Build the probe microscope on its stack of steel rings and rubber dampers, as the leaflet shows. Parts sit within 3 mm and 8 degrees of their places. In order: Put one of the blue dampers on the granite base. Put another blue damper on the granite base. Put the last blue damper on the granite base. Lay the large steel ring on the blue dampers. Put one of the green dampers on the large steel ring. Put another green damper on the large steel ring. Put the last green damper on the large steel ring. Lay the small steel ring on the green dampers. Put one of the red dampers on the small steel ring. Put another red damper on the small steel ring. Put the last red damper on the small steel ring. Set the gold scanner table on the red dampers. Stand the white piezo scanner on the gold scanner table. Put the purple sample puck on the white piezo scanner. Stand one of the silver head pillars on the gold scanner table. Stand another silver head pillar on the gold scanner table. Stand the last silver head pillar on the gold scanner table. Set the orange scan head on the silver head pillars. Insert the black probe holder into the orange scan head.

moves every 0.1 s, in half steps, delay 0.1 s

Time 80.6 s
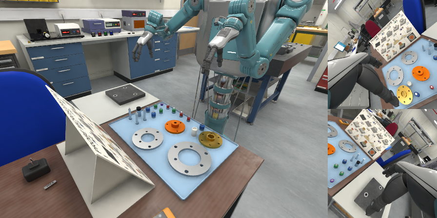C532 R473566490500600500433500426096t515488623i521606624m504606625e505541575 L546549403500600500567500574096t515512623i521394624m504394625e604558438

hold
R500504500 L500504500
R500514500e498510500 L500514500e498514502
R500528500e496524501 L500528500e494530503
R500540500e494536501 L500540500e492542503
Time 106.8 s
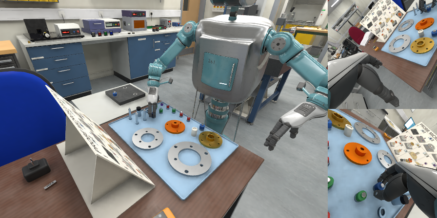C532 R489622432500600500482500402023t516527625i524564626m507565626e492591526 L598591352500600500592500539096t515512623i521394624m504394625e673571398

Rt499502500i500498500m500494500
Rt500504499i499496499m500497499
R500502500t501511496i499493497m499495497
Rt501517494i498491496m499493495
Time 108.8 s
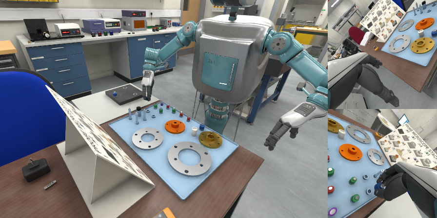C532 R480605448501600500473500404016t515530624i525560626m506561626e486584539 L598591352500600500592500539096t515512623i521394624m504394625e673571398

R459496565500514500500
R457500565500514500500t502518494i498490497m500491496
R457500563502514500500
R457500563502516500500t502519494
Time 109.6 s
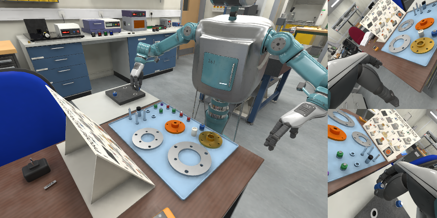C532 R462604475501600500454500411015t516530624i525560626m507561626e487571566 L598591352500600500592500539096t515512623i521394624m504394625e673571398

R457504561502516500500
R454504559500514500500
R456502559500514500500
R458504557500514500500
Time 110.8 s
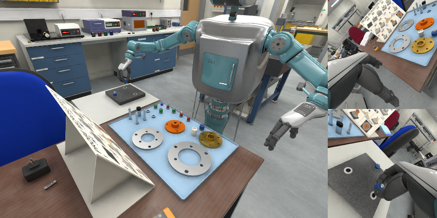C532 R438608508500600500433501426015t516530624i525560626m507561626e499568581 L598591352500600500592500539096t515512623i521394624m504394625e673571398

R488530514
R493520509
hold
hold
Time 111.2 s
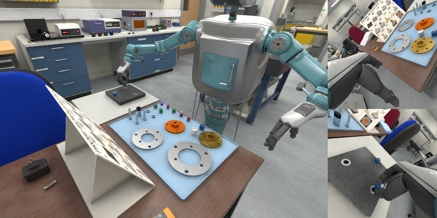C532 R435614511500600500433501426015t516530624i525560626m507561626e500569581 L598591352500600500592500539096t515512623i521394624m504394625e673571398

hold
R500502500
R502504500
R502508498
R502508498
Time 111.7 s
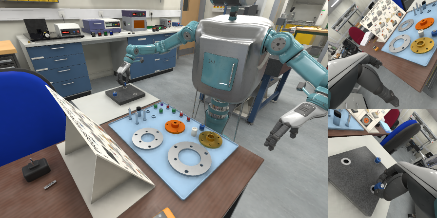C532 R435615511500600501433501426015t516530624i525560626m507561626e500570581 L598591352500600500592500539096t515512623i521394624m504394625e673571398

R502508500498500500500
R500506500
R500506500
R500506500
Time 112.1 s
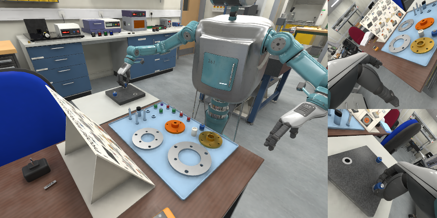C532 R436616511500600500433500426015t516530624i525560626m507561626e501570581 L598591352500600500592500539096t515512623i521394624m504394625e673571398

R500506500
R498506500i497489496
R498506500
R500506500
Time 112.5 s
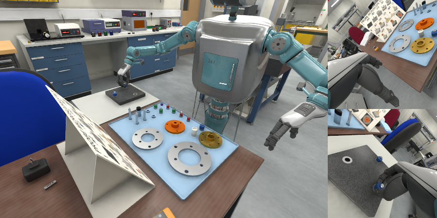C532 R435618511500600500433500426015t516530624i525560626m507561626e501571581 L598591352500600500592500539096t515512623i521394624m504394625e673571398

R500506500
R500506500
R500506500
R500508500
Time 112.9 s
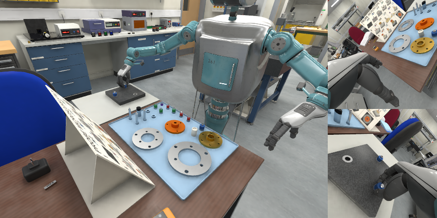C532 R435619511500600500433500426015t516530624i524560626m507561626e501571581 L598591352500600500592500539096t515512623i521394624m504394625e673571398

R500508500
hold
R500500500
hold
hold
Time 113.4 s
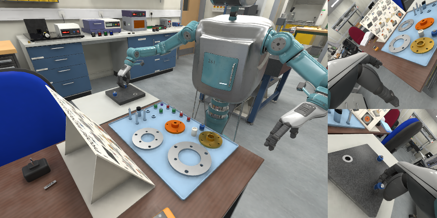C532 R435619511500600500433500426015t516530624i524559626m507561625e501571581 L598592352500600500592500539096t515512623i521394624m504394625e673571398

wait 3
Rt501510497i499495498m500496498
Rt499500500i500499500m500499500
Rt500499500i500501500m500501500
Rt500499500i500502500m500502500
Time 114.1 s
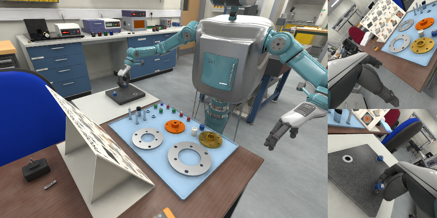C532 R435619511500600500433500426018t515528625i525560626m507562626e501571581 L598591352500600500592500539096t515512623i521394624m504394625e673571398

Rt500498500i500502500m500502500
Rt500498500i500503500m500503500
Rt500492500i500511500m500509500
Rt500491500i499512500m500511500
Rt500494500m500508500
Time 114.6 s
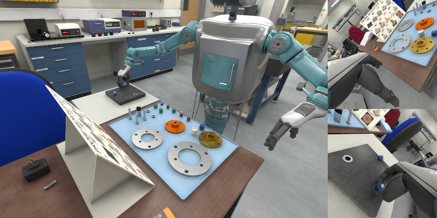C532 R435619511500600500433500426029t515524625i524568626m507568626e501571581 L598591352500600500592500539096t515512623i521394624m504394625e673571398

hold
hold
hold
R500492502
R502476502
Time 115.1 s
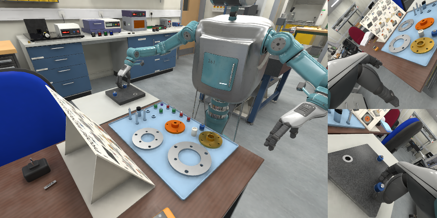C532 R435619511500600500433500426040t515519625i524574626m507574626e501571581 L598591352500600500592500539096t515512623i521394624m504394625e673571398

R504462497
R503456493
R510458484
R520466471
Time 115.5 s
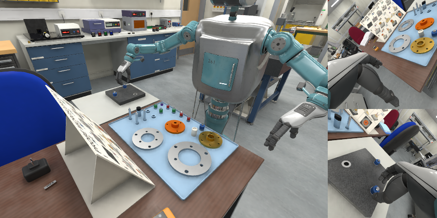C532 R436611510500600500433500426040t515519625i524574626m507574626e500569582 L598591352500600500592500539096t515512623i521394624m504394625e673571398

R528476457
R533484451
R539490448500498500500
R540490445500496500500
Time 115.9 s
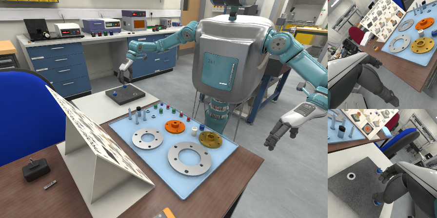C532 R442607501500600500433500426040t515519625i524574626m507574626e497568580 L598591352501600500592499539096t515512623i521394624m504394625e673571398

R544490441500492500500
R547492438500488500500
R552494440500488498500
R554494441500488498500
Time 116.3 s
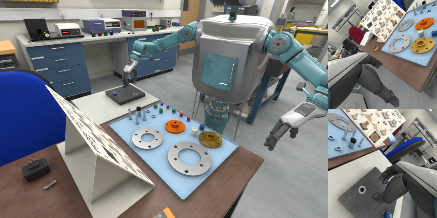C532 R452605489500600501438500422040t515519625i524574626m507574626e492566576 L598591352501600500592499539096t515512623i521394624m504394625e673571398

R558496441498486500500
R560496438498486500500
R559496437500486500500
R559496435500486498500
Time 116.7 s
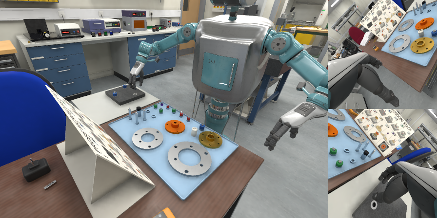C532 R464604476500600500445500416040t515519625i524574626m507574626e488570569 L598591352501600500592499539096t515512623i521394624m504394625e673571398

R561496434500486498500
R563498436500486500500
R565498438500484500500
R567498435498484500500
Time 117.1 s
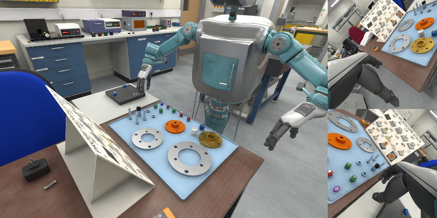C532 R477603463500600501454501411040t515519625i524574626m507574626e486578555 L598591352501600500592499539096t515512623i521394624m504394625e673571398

R567498435498486500500
R568500439500486500500
R568500441500486498500
R566500440500486498500
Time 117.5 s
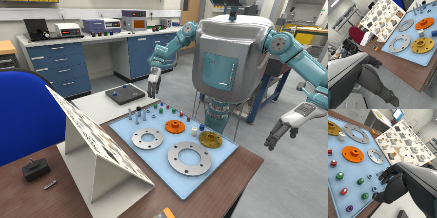C532 R491603449500600500464500407040t515519625i524574626m507574626e487585539 L598591352501600500592499539096t515512623i521394624m504394625e673571398

R566502440500486500500
R566502444500486500500
R569502447500486500500
R573502451498486500500
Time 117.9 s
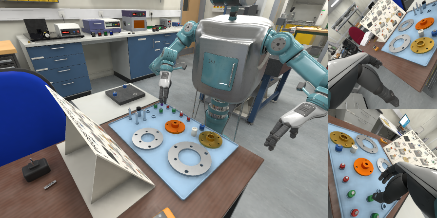C532 R505603437500600501473501404040t515519625i524574626m507574626e491589523 L598591352501600500592499539096t515512623i521394624m504394625e673571398

R574504455500486500500
R572504455500486500500
R570504455500486500500
R568502457498488498500
